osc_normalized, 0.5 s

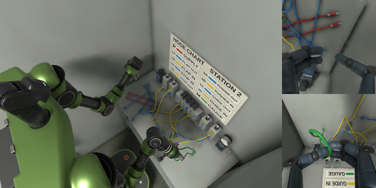R 427 -224 270, 36 0 -93, -10 99 -4, 0, tips 0 -8 130, 12 8 130, -12 8 132. L 514 399 182, 0 0 -100, -26 97 0, 24, tips 0 21 130, 12 -20 131, -12 -20 131. Base. Camera 212 -380 1277, 22 48 -85, 83 -54 -10

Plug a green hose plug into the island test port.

[-0.158, 0.064, -0.257, -0.011, 0.152, 0.041, 1.00, 0.000, 0.000, 0.000, 0.000, 0.000, 0.000, 0.000, 0.000, 0.000, 0.000, 0.000, 0.000, 0.000, 0.000, 0.000, 0.62, 0.000, 0.000, 0.000, 0.000, 0.000, 0.000, 0.000, 0.000, 0.000, 0.000, 0.000, 0.000]
